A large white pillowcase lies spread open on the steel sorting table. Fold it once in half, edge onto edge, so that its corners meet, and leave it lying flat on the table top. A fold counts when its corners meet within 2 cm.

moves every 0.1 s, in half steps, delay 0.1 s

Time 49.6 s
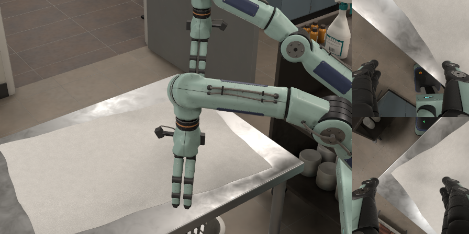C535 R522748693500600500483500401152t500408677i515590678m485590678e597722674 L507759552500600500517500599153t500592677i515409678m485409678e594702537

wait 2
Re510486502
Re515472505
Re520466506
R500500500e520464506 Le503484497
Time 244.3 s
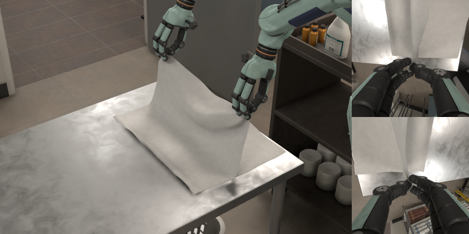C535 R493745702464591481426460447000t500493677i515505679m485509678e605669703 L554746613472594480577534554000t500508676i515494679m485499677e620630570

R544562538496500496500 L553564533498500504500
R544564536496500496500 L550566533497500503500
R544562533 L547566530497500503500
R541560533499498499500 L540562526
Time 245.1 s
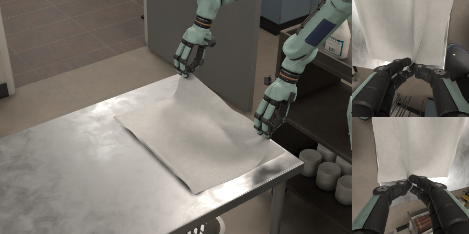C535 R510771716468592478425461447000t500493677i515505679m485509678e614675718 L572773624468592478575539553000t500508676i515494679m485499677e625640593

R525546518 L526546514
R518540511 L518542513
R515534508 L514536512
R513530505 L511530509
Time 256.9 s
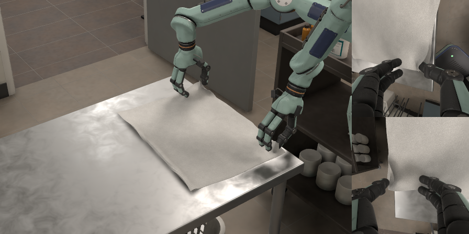C535 R514789719508600505418510443074t500435677i515531679m485531678e591690697 L579787628468592478575539553040t500532677i515469678m485469678e626647604

R500500500
hold
Lt500498500i500502500m500501500
Lt500495500i500505500m500505500
L501504499t500492500i500509500m500508500
L503506500t500490500i500511500m500511500
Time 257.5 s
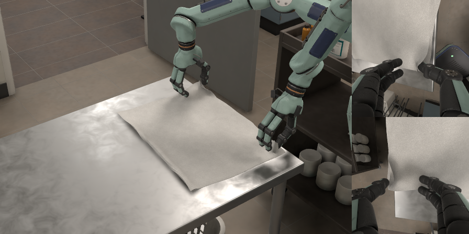C535 R514789719508600506418510443074t500435677i515531679m485531678e590690697 L579787628468592478575539553035t500529677i515472678m485472678e626647604

L501506501t500489500i500511500m500512500
L501506504t500497499i500502499m500502499
L503506503t500490496i500508497m500508497
L503504503t500498500i500502500m500502500
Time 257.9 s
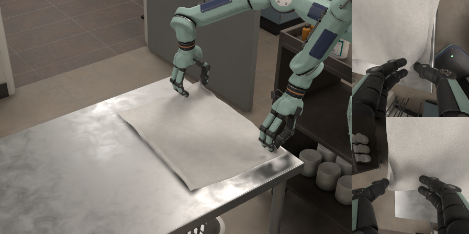C535 R514789719508600506418510443074t500435677i515531679m485531678e590690697 L579788629468592478575539553015t500519676i515482678m485481677e626648605

L501504501t500498501i500503501
Lm500501502
Lt500494498i500505499m500504499
Lt500500501i500501500m500501500
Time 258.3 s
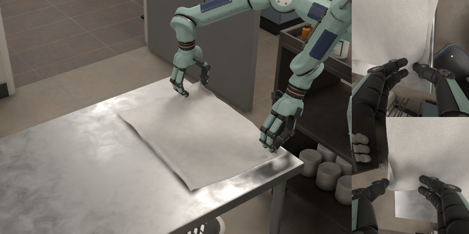C535 R514789719508600505418510443074t500435677i515531679m485531678e590690697 L579789629468592478575539553008t500515676i515486678m485485678e626649606

Lt500498499i500502499m500502499
Lt500503502i500498501m500499501
Lt500502501
Lt500493499i500507498m500508498
hold
Lt500493498
hold
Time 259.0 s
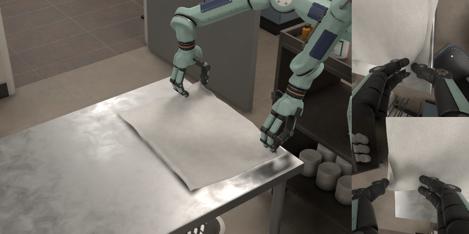C535 R514789719508600506418510443074t500435677i515531679m485531678e590690697 L579789629468592478575539553000t500509675i515492676m485492676e626648606

hold
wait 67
R501496501495500507500
R503492500492500512500
R504490502 L501500501
